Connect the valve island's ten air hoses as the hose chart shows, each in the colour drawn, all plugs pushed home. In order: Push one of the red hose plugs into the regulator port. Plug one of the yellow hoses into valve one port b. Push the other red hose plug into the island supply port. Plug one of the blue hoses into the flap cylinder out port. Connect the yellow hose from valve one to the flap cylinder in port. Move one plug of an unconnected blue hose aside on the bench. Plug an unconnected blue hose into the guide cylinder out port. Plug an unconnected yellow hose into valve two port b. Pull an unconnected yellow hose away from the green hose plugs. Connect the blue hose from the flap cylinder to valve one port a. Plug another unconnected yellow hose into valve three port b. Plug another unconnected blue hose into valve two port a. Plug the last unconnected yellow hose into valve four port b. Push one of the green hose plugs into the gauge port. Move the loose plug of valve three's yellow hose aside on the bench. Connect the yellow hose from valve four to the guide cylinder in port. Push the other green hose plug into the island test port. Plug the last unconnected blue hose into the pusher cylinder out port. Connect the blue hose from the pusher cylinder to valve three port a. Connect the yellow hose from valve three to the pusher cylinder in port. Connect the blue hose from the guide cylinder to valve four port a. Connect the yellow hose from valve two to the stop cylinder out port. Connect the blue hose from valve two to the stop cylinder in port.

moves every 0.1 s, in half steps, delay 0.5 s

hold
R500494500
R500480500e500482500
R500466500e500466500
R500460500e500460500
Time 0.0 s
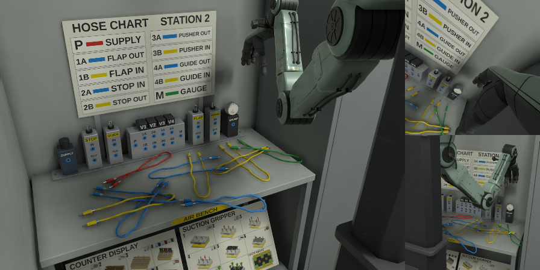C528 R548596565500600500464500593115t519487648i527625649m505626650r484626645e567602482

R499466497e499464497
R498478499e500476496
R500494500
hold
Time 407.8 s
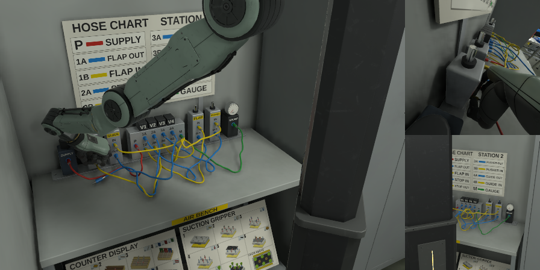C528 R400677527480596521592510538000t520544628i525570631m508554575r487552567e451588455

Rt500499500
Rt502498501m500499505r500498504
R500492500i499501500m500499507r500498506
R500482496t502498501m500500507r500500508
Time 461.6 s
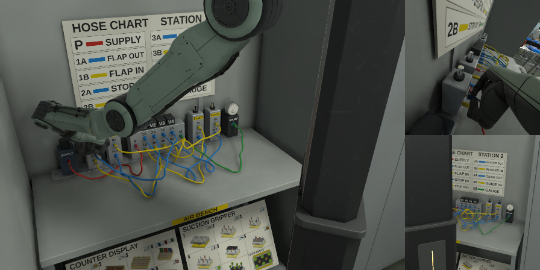C528 R401665526489595529593500538000t518545628i524569632m508554576r487552567e452592450

hold
hold
R493498505
R500498496500500500500t507519489i505479486
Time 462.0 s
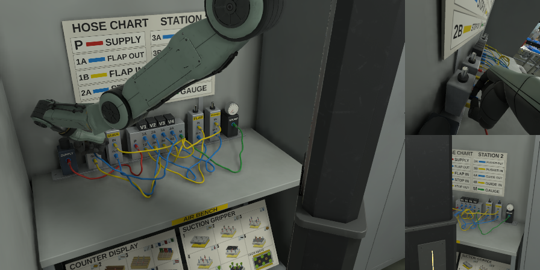C528 R400665527489595529593500538000t517545627i524569632m508554576r487552567e449588452

R502498497t502507497i501492496
Rt499500500i500501500
Rt499499500
R499500497i500501500
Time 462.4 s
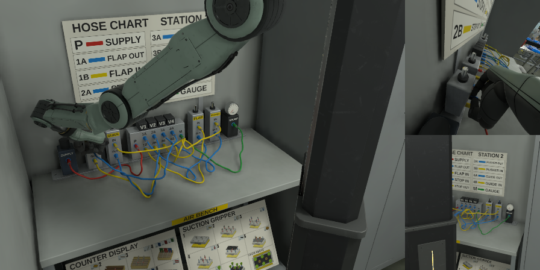C528 R400665527488595529593500538000t518545628i524569632m508554576r487552567e450589452

Rt500499499
Rt500497499i500503499
Rt501495500i499505499m500499504r500499503
Rt503496501i499505499m500498508r500499506
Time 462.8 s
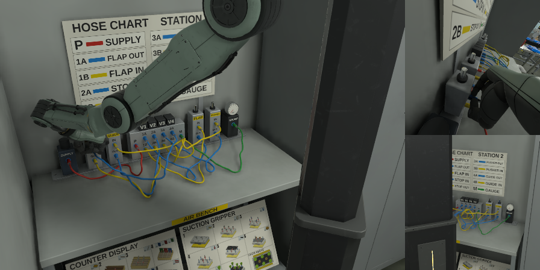C528 R400664527489595529593500537000t518544628i524570632m508554576r487552567e451591451

Rt504498501i500501499m500498509r500499506
Rm500499508r500499507
R503494499m500500505r500499506
R505484496t501498500i500501500m500501504r500499505
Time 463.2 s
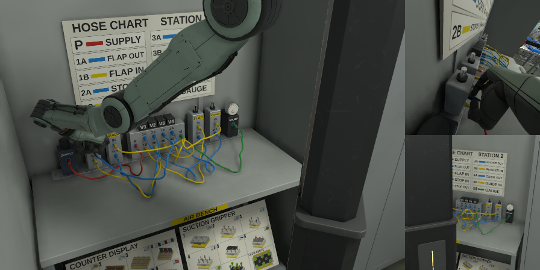C528 R400665527489595529593500538003t518541627i524573631m508554577r487551568e451591451

R510476487500496500500t501495500i500504500
R516470477500494500500i499504500r500499501
R522470469502492501500
R527474465502488501500
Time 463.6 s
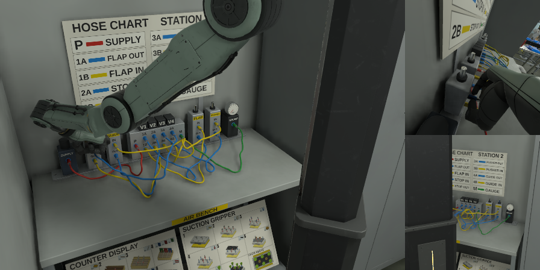C528 R401664527489595529593500537005t521539628i524575631m508552587r487549577e451591451

R530478464500486500500
R530476464500484500500
R533472462501482498500
R538468457503480499500
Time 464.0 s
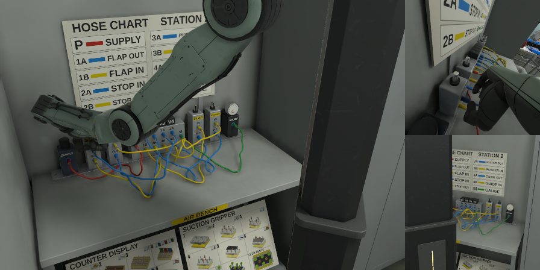C528 R404658522487595529591500541012t522535628i523579631m508553590r487548579e459600445

R538466457502480501500
R540462454500478500500
R542458450500476500500
R546454448502474501500
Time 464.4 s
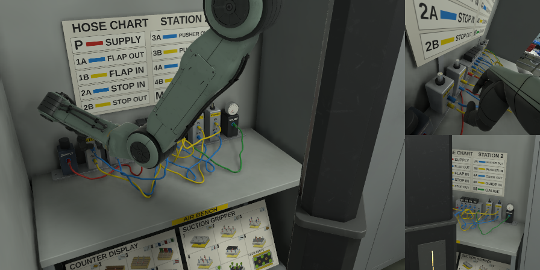C528 R410652514483595527585500552012t522534628i523579631m508553590r487548579e470610437

R551450444502472501500
R554446438500470500500
R554448438500470500500
R552452442502474501500
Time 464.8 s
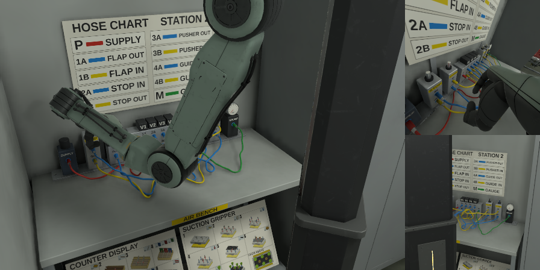C528 R419644503478594525575500566012t522534628i523579631m508553590r487548579e484618428

R540464454500480500500
R526478471500488500500
R512490486
R503496495499498497500
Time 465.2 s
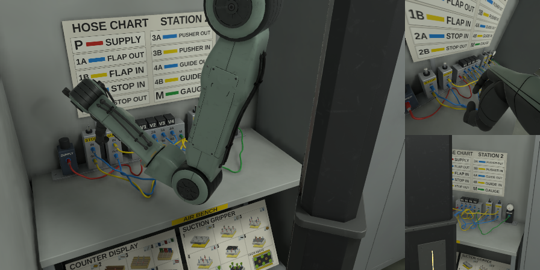C528 R430632490472594520559500581012t522534628i523579631m508553590r487548579e499623419

hold
R500500500500500500500
R500500500
hold
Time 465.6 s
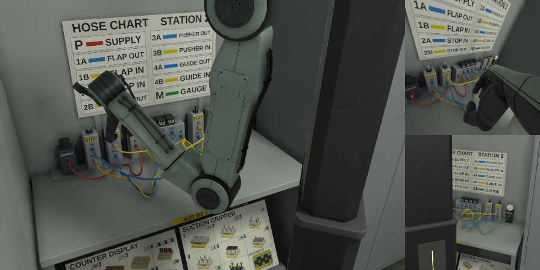C528 R437626483469594518550500586012t522534628i523579631m508553590r487548579e506624415

hold
hold
hold
hold
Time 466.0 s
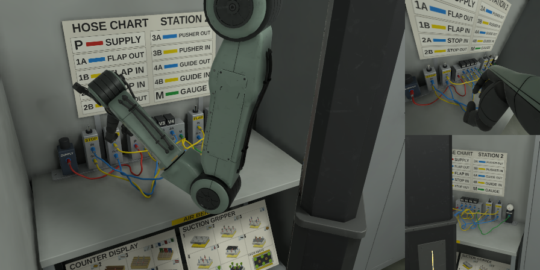C528 R437626483470594517550500587012t522534628i523579631m508553590r487548579e506624416

hold
hold
hold
hold
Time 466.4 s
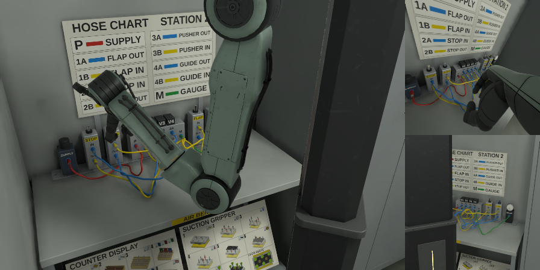C528 R437626483470594517550500587012t522534628i523579631m508553590r487548579e506624416

hold
hold
hold
hold
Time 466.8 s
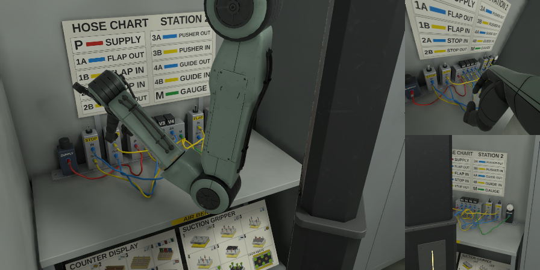C528 R437626483470594517550500587012t522534628i523579631m508553590r487548579e506624416

done
